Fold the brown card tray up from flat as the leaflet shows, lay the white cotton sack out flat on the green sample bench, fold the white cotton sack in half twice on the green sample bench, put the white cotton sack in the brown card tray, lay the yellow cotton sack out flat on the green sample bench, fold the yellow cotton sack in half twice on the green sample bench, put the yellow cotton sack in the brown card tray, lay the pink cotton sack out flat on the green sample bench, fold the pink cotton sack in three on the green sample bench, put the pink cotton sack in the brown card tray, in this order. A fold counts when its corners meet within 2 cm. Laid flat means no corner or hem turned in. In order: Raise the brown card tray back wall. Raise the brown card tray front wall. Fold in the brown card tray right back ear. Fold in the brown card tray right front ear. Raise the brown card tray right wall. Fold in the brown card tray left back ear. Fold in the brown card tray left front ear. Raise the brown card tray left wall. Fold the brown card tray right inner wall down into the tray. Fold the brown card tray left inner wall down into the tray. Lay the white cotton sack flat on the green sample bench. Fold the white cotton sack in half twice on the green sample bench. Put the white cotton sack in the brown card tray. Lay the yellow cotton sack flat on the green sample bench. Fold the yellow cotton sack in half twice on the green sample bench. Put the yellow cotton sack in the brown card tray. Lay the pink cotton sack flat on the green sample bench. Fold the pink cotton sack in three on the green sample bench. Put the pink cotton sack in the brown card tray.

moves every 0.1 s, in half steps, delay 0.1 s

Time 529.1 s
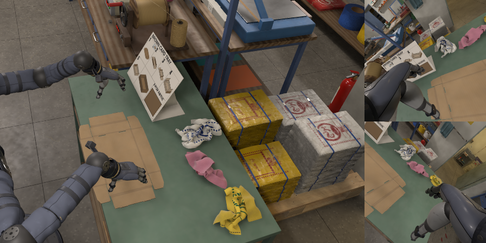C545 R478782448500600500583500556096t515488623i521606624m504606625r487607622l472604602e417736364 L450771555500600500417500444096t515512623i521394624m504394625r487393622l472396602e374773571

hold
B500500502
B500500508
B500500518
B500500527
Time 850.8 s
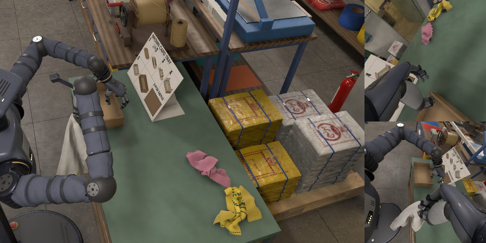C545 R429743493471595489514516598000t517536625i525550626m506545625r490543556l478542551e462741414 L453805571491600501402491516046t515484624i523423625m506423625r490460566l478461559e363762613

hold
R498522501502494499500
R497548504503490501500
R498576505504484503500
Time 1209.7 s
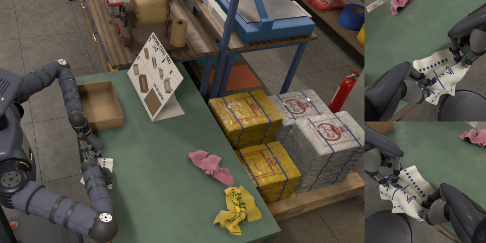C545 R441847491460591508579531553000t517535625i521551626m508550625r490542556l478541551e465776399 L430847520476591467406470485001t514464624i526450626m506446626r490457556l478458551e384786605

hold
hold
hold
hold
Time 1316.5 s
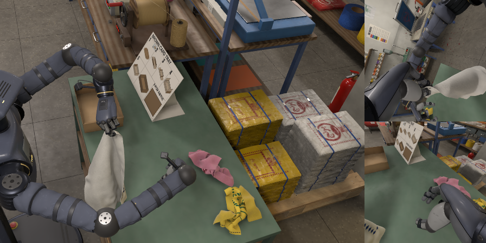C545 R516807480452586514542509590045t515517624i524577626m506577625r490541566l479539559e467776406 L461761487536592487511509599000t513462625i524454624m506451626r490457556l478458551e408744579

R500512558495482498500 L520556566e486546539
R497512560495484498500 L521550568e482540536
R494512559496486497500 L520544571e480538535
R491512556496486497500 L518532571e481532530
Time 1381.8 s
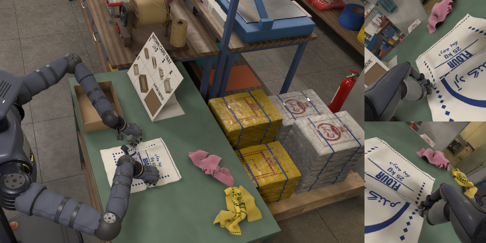C545 R499848496503600501594497535000t515538624i524548625m506547625r490543556l478542551e466787406 L477848550502600501407502465000t515461626i525451625m509448627r490460559l479460553e401768595

R500460500t503527488i495487494 L500464500r500499499l500499499
R500476500t503526489m498488493 L501476502
Ri496487494 Lr500499499l500499499
R500498500t503525490m498488493 Lr499499499
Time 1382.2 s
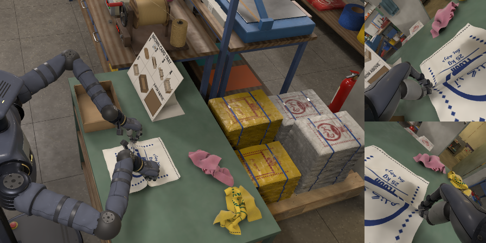C545 R499839496503600501594497535000t515537624i524548625m507547625r490543556l478542551e467784406 L477839550502600501406502465000t515461626i525451625m509447627r490459557l478459551e399764596

Lr499499499
Ri495488495 Lr500498499
hold
Rt503524490 Lr500499500
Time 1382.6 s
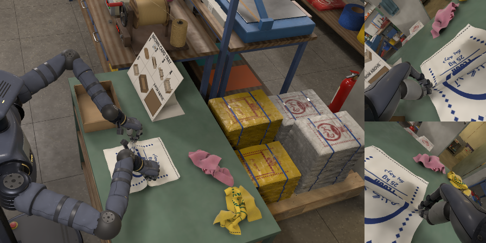C545 R499839496503600501594497535000t515537624i524548625m505547625r490543556l478542551e467783406 L477839550502600501407502465000t515461626i525451625m509447627r490458556l478458551e399764596

Ri498487494
hold
R494492496 L494492496e499488498
R481476494499500503500 L481474494499500503500
R467452488497500504500m499490494e499470485 L465452489497500504500
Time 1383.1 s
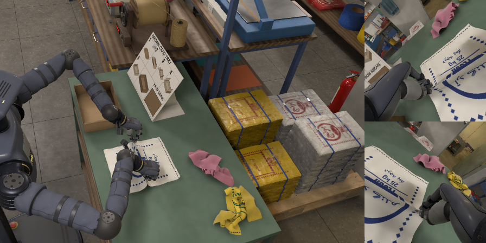C545 R498839496503600501594497535000t514537625i520548625m505546625r490543556l478542551e467783405 L477839550502600501407502465000t515461626i525451625m509447627r490457556l478458550e399763596

R450430481498500505500e497458486 L448430486498500505500
R438418480496500506500e497458481 L439418482499500507500
R435416477497500508500 L436414481497500508500
R435420477497500511500 L434418480497500511500
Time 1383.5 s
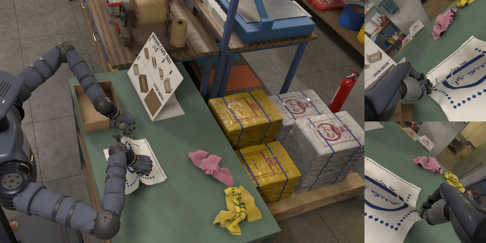C545 R488825492499600500594501535000t515536625i519548624m507546625r490543556l478542551e466776402 L467825547498600499407498464000t515461626i525451625m509447627r490457556l478458550e393754598

R432424476494500514500 L429424480494500514500
R426428475491498518500e495452496 L426430477493500517500e462456504
R422432475490498521500 L421432477493500522500
R419436474491500522500 L418436476493500522500
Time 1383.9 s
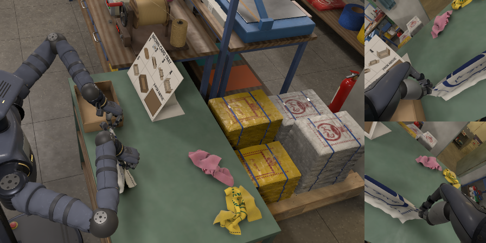C545 R473808487490599496593511535000t515535625i519548624m507546625r490543556l478542551e465767400 L451808542490599495407489465000t515461626i525451625m509447627r490457556l478458550e384745600

R418442472491500522500 L418442476491500522500
R417456470489500523500 L417456473490500525500
R412480468488500529500 L412478468489500531500e482484500
R408500466487500531500 L409500468490500532500e487492502
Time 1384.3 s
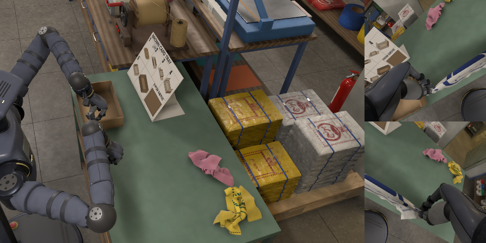C545 R454796481475596490590527534000t516535625i519548625m507546625r490543556l478542551e464760400 L433796537474596489410472465000t515461626i525450625m509447627r490457556l478458550e378740601

R413514466487500531500 L413514466489500531500e493500504
R430532473490500525500 L429532471490500525500e500508504
R458556483495500516500 L458556483493502517500
R483576493496500509500e504534491 L483576493
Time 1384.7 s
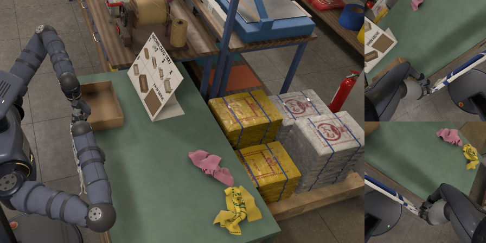C545 R436799474456588483583547531000t516535625i519548625m507546625r490543556l478542551e464760399 L414798530455588483418452468000t515461626i525451625m509447627r490457556l478458550e376739601

R497586499 L497586499
R508582503502500499500 L506584504500500500500
R522574507504500494500 L521574510502498495500
R539562514505500488500 L539560514505500488500
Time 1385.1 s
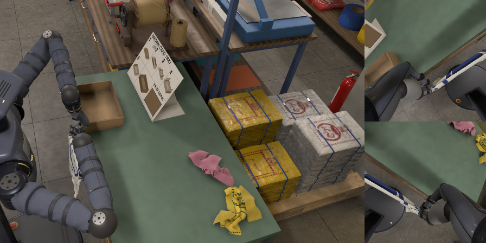C545 R433814473453586482581551530000t516535625i519548625m507546625r490543556l478542551e464769398 L412813529452586482420449470000t515461626i525451625m509447627r490457556l478458550e381747603

R558550522507500483500 L557548523507500483500
R570542527508500480500 L568542528509500478500e514516497
R573538528509500478500 L571540529509500478500e514514497
R573536528509500478500 L573538528509500478500e518516495
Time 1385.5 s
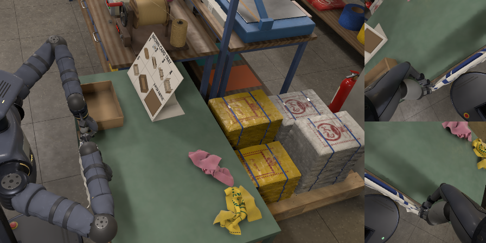C545 R443827477461591485585542532000t516535625i519548625m507546625r490543556l478542551e465775398 L421826532460590485416457468000t515461626i525450625m509447627r490457556l478458550e385752603

R574534527510500475500 L574534530510500475500
R574532527510500475500 L574532530510500475500
R575530529510500475500 L574530530510500475500
R575528529510500475500e502516508 L574530532510498475500
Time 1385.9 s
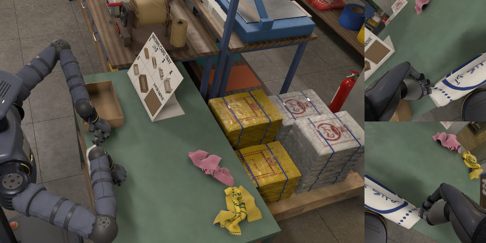C545 R462836484478597492591523535000t516535625i519548624m507545625r490543556l478542551e465780399 L440835539478597492409476466000t515461626i525450625m509447627r490457556l478458550e389756602

R573528528510500475500e503512510 L574528530510498475500
R570526527511500477500e502514508 L568526528509500478500
R565522523510500479500 L563522526507500478500
R561518523508500480500 L560518525507500478500
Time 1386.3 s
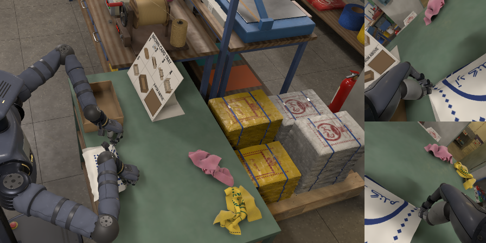C545 R478842490495600498593505536000t516535625i519547624m507545625r490543556l478542551e465783401 L456841545494600498407494464000t515461626i525450625m509447627r490457556l478458550e392762600

R558518522507500478500 L557518525508500480500e516518492
R558518522507500478500 L557518525508500480500e519518488
R560518521508502480500 L559518524508500480500e519524488
R555516519509500482500 L554518522509500482500e514524493
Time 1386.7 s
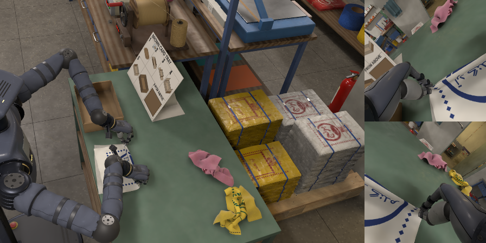C545 R491846495509600503593490536000t516535625i519547624m507545625r490543556l478542551e466786404 L469845551508600503407509465000t515461626i525450625m509447627r490457556l478458550e396766599

R544512516506500486500 L540512518506500486500
R529508508503500489500 L526508511503498489500
R513502504 L513502507
L505500504501500497500
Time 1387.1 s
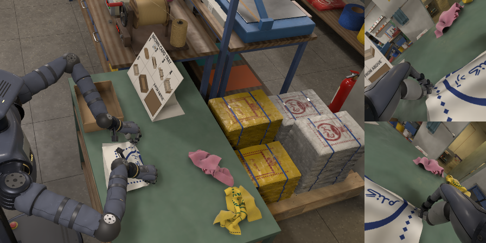C545 R500848498519598507591480535000t516534625i519547624m507545625r490543556l478542551e466789406 L478848554518598507408519465000t515461626i525450625m509447627r490457556l478458550e398771597

hold
hold
Rt502524491i501491496m498493495l500500501 Lt502474490i496511496m496512494l500500501
Rt500509496i502500500m499507500r500498503l500500503 Lt501491496i499495501m498499497r500500503l500500503
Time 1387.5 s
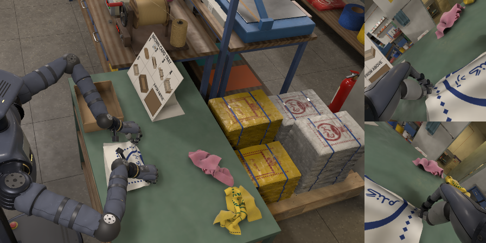C545 R501848499520598508591479535000t516534625i519547624m507545625r490543556l478542551e466790407 L479848554519598507409521465000t515461626i525450625m509447627r490457556l478458550e398771597

Rt499490499i504521502m500523501r501496505l501498507 Lt500513499i500482501m499483499r500504506l501502506
Rt498482499i501525501m501527501r500498508l501498505 Lt500522499i499474500m501478499r500503508l501502505
Rt499479500i501523500m501522500r500499506 Lt500525499i499478499m500478500
Rt500488500i500514499m500513500l500500502 Lt500514499i499486498m500489500r500500504l500500502
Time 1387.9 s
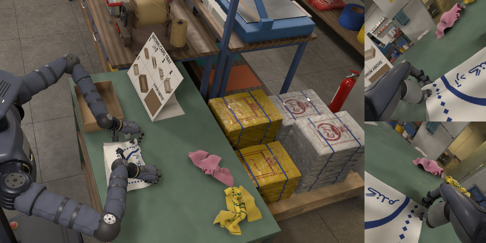C545 R501848498520598507591479535021t515528624i523563626m506564625r490540562l479540556e466790406 L479849555519598507409521465020t515470625i525436627m507433625r490460562l478460556e398771597

Rt500496500r500500502 Li499495499l500500502
Rl500500502
Lm500501500r500500501
Lt500499500l500501501
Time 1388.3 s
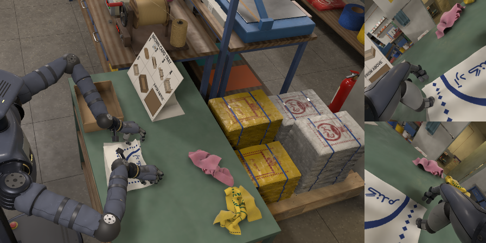C545 R501848499520598507591479535046t515516624i523577625m506577625r490540566l478539559e466790406 L479849555519598507409521465046t515484624i524423625m507423625r490460566l478461559e398771597

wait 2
Ll501500501
hold
R500492500 L499490498
R500472500 L499472498
R495452496501500502500 L494452501499502503500
R485434488498496505500e502460481 L482436500498504505500e477452512
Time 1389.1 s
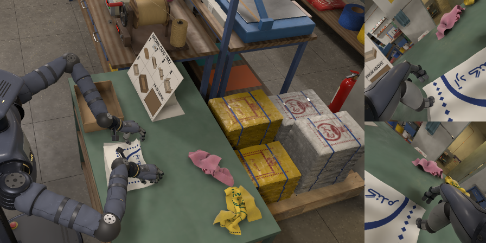C545 R501846499520598507591479535046t515516624i523577625m506577625r490540566l478539559e466788406 L479846554519598507409521465045t515483624i524423625m507423625r490460566l479461560e398770598

R472432476494492510500e498452470 L463430498497508511500e465444515
R455442460493488517500e489456456 L440442497493512517500e449448524
R443452450491484522500e482462442 L425452498491516522500
R438458449490482525500 L420458498490518525500
